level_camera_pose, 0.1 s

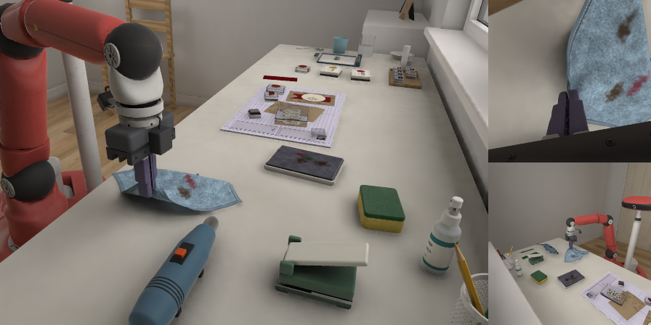R -149 346 548, 0 100 0, 42 0 91, 2. Camera 1134, 2 47 88, 100 -3 0
R463586387500600500542500591002

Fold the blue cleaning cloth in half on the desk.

R460590379500600500539500592000
